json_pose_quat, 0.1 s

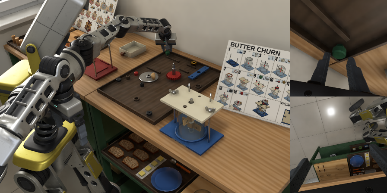R 250 -198 332, 0 0 -100, -91 41 0, 110. L 193 854 46, -9 46 -88, -98 -19 0, 31. Base. Camera 756 -806 970, -33 75 -58, 93 35 -7
{"right": {"position": [0.250, -0.198, 0.332], "rotation": [0.001, 0.544, -0.839, 0.001], "gripper": 0.110}, "left": {"position": [0.193, 0.854, 0.046], "rotation": [0.154, -0.748, 0.618, 0.186], "gripper": 0.031}, "base": [0.000, 0.000, 0.000]}

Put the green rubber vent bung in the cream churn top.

{"right": {"position": [0.249, -0.198, 0.332]}, "left": {"position": [0.193, 0.854, 0.045]}}
